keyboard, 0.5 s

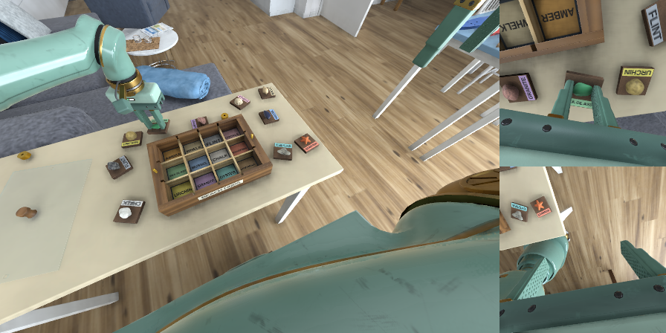R 337 143 311, 0 100 0, 92 0 40, 110. L -285 370 363, -1 100 0, -100 -1 -1, 28. Base. Camera 1228, 0 86 50, 100 0 0

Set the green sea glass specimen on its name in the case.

L> d18 r46 s30 e50 x27
